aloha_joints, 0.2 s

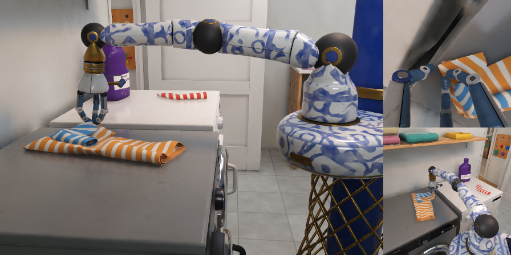R joints -115 -81 -106 34 -73 83 -87, 505 -511 884, 7 -8 -99, 58 81 -2, 19, tips 0 -36 147, 8 2 145, -8 0 144. Torso joints 526. Camera 962 535 1181, -60 -75 -28, -78 63 -1
[-2.007, -1.412, -1.852, 0.593, -1.277, 1.444, -1.520, 0.13, 0.000, -0.036, 0.147, 0.008, 0.002, 0.145, -0.008, 0.000, 0.144, 0.526]

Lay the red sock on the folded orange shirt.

[-2.003, -1.413, -1.853, 0.600, -1.277, 1.441, -1.516, 0.03, 0.000, -0.036, 0.147, 0.001, 0.000, 0.141, -0.001, 0.001, 0.142, 0.526]
